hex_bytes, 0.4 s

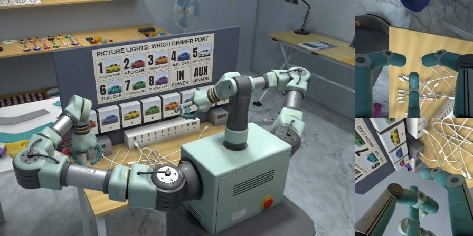R 15 666 1322, -80 54 27, 0 45 -89, 33, tips 0 28 102, 20 11 147, -20 11 147. L -327 764 1059, 0 100 0, -92 0 38, 28, tips 0 22 133, 19 -11 133, -19 -11 132. Base. Camera 924, 0 47 88, 100 0 0

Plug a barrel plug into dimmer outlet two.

8057FC806800800800C3B8008008008008008008008008005907479E880680D68FCCD800800800800800800800800800800800800
